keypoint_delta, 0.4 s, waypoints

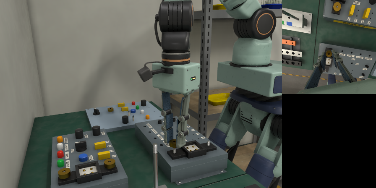R 75 264 529, -1 100 0, -70 0 72, 24. Base. Camera 348, -1 28 96, 100 3 0

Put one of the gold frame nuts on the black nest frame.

R499506499484499517518500483 B500500500
